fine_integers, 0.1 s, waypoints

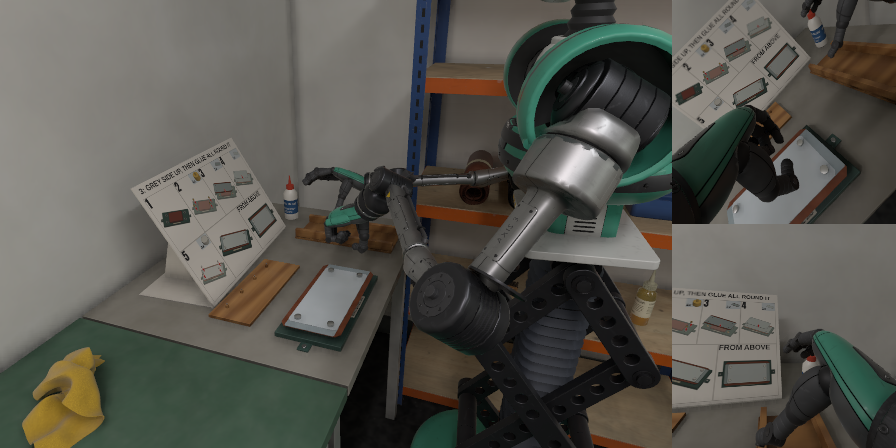R 551 -261 124, 71 40 -58, 71 -41 57, 96, tips 15 -23 117, 21 97 124, 4 111 124, -13 106 120, -28 114 95. L 405 -23 105, 6 -9 -99, -93 36 -9, 13, tips 17 -27 106, 17 -66 108, 7 -43 74, -10 -40 65, -21 -39 59. Base. Camera 178 829 579, 26 -87 -43, -96 -28 -1
55119,-26064,12443,21414,16315,13698,9600,1507,-2267,11713,2090,9741,12434,449,11076,12385,-1274,10630,11964,-2821,11395,9521,40467,-2299,10524,17703,-25873,1694,1266,1747,-2703,10637,1741,-6630,10774,650,-4308,7400,-977,-4018,6550,-2141,-3896,5950,0,0,0

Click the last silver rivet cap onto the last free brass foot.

55088,-26120,12408,21422,16310,13692,9600,1493,-2260,11715,2086,9725,12436,450,11012,12378,-1270,10633,11960,-2811,11398,9531,43353,-433,16318,19953,-23897,6525,1306,1747,-2692,10735,1742,-6627,10768,650,-4314,7418,-981,-4005,6582,-2096,-3887,5956,-9,-25,-4
